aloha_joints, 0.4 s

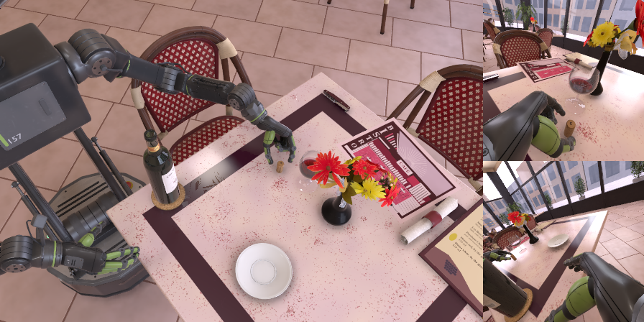R joints 45 45 -64 120 -127 34 -103, 411 19 102, -20 82 -54, 97 23 -1, 96, tips 15 -12 123, 21 105 125, 4 107 125, -13 107 122, -28 104 102. L joints -8 39 30 101 42 -55 56, 471 527 44, 58 -37 -72, -54 -84 -1, 27, tips 15 -17 124, 15 -76 126, 6 -43 75, -10 -40 66, -22 -39 60. Torso joints 323. Camera 882 4 1050, -40 36 -84, 64 77 2
[-0.134, 0.685, 0.520, 1.761, 0.728, -0.955, 0.977, 0.28, 0.015, -0.017, 0.124, 0.015, -0.076, 0.126, 0.006, -0.043, 0.075, -0.010, -0.040, 0.066, -0.022, -0.039, 0.060, 0.789, 0.790, -1.121, 2.095, -2.212, 0.587, -1.806, 1.00, 0.015, -0.012, 0.123, 0.021, 0.105, 0.125, 0.004, 0.107, 0.125, -0.013, 0.107, 0.122, -0.028, 0.104, 0.102, 0.323]

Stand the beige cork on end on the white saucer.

[-0.100, 0.667, 0.478, 1.738, 0.690, -0.937, 0.986, 0.28, 0.015, -0.017, 0.125, 0.015, -0.076, 0.126, 0.006, -0.043, 0.075, -0.010, -0.041, 0.066, -0.021, -0.039, 0.059, 0.789, 0.790, -1.121, 2.095, -2.212, 0.586, -1.806, 1.00, 0.015, -0.013, 0.123, 0.021, 0.106, 0.125, 0.004, 0.107, 0.125, -0.013, 0.107, 0.122, -0.028, 0.105, 0.102, 0.323]
